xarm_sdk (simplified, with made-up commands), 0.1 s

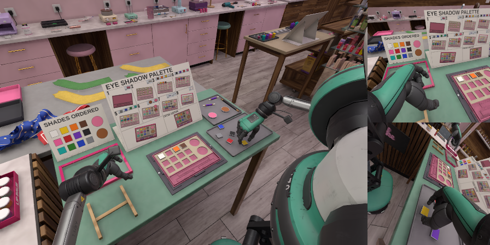R 242 -408 29, 1 0 -100, 58 81 0, 20, tips 15 22 125, 15 71 125, 6 43 74, -10 40 66, -22 39 60. L 539 31 107, -20 -53 -82, -94 35 0, 45, tips 15 -6 124, 15 -87 126, 6 -44 74, -10 -40 66, -22 -39 59. Base. Camera 171 262 658, 39 -65 -66, -85 -53 3
right.set_servo_cartesian([242.2, -408.3, 28.8, 179.8, 0.3, 144.5])
right.set_gripper_position(174)
right.move_thumb(14.5, 22.5, 124.6)
right.move_index(15.1, 70.9, 125.2)
right.move_middle(6.2, 43.3, 73.8)
right.move_ring(-9.9, 40.4, 66.2)
right.move_little(-21.7, 38.7, 59.6)
left.set_servo_cartesian([538.8, 30.8, 107.2, 179.9, -34.9, -110.7])
left.set_gripper_position(395)
left.move_thumb(15.0, -5.9, 124.3)
left.move_index(15.1, -87.4, 125.6)
left.move_middle(6.2, -43.6, 74.2)
left.move_ring(-9.8, -40.1, 65.9)
left.move_little(-21.6, -39.1, 59.4)
base.move(0.0, 0.0, 0.0)

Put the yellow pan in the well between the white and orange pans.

right.set_servo_cartesian([242.1, -409.5, 27.0, 179.8, 0.3, 145.2])
right.set_gripper_position(173)
right.move_thumb(14.6, 22.2, 124.6)
right.move_index(14.9, 70.9, 125.2)
right.move_middle(6.6, 43.2, 73.3)
right.move_ring(-9.9, 40.6, 66.1)
right.move_little(-21.3, 38.8, 59.0)
left.set_servo_cartesian([538.8, 30.8, 107.1, 179.9, -34.9, -110.7])
left.move_thumb(14.9, -5.9, 124.3)
left.move_index(15.1, -87.8, 125.8)
left.move_middle(6.2, -43.5, 74.4)
left.move_ring(-9.8, -40.1, 66.0)
left.move_little(-21.4, -38.8, 58.9)
